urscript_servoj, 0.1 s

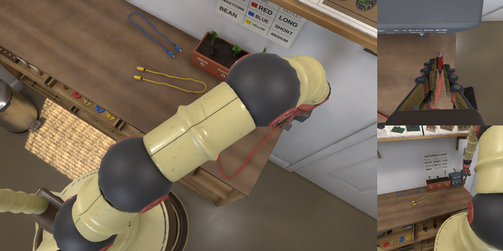R joints 26 39 24 77 3 38 -30, 635 -290 66, 4 1 -100, 4 -100 -1, 13. Torso joints 330. Base. Camera 140 -157 986, 31 15 -94, 53 -85 4
servoj([0.4592, 0.6825, 0.4190, 1.3459, 0.0444, 0.6578, -0.5319])
rq_move(231)
set_torso([0.330])
set_base([0.000, 0.000, 0.0000])

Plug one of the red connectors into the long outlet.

servoj([0.4614, 0.7111, 0.4068, 1.3131, 0.0298, 0.6761, -0.5050])
rq_move(255)
set_base([0.000, 0.000, -0.0001])
